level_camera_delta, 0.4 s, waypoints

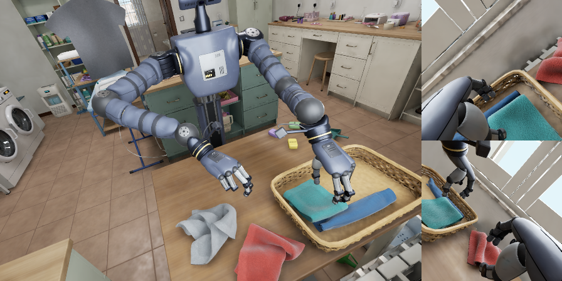R 13 459 373, 30 90 -30, 65 -43 -63, 40, tips 15 19 124, 24 74 125, 6 75 125, -10 40 66, -22 39 59. L 250 480 357, 4 99 -12, -30 12 95, 60, tips 15 -9 124, 24 -84 125, 7 -85 125, -10 -40 66, -22 -39 59. Base. Camera 584, -9 59 80, 99 15 0

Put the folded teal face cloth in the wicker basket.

R500500500500500500499t500500500i499499500m501500500r500499499l500500500 L500516500500500500501t500500500i500500500m500500500r500500500l500500500 B500500500
